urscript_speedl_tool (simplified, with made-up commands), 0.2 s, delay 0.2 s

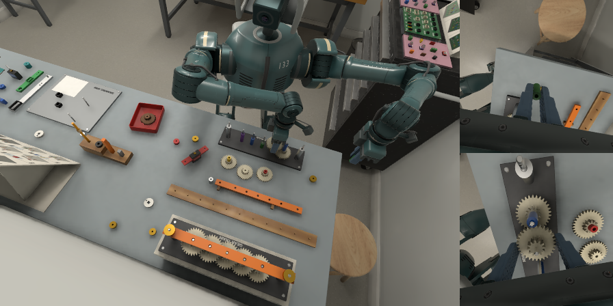R 207 716 467, 0 100 0, -23 0 -97, 62. L 435 623 356, 0 100 0, -31 0 -95, 13. Base. Camera 785, 5 86 50, 100 -5 0

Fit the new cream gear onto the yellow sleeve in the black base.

right: speedl(in_tool([0.004, 0.001, 0.024, 0.00, 0.00, 0.00]), a=5)
right: rq_move(144)
left: speedl(in_tool([0.000, 0.000, 0.000, 0.00, 0.00, 0.00]), a=5)
left: rq_move(254)
set_base([0.000, 0.000, 0.00])
